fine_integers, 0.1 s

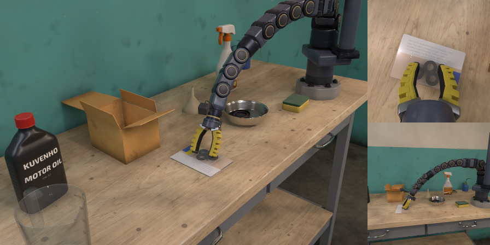R 482 445 26, 32 48 -82, 83 -55 1, 38. Camera 542 1312 536, -1 -90 -44, -100 3 -4
48241,44453,2619,-24260,-13056,-7704,3780

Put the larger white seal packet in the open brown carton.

48168,44382,2341,-24290,-13079,-7655,3527
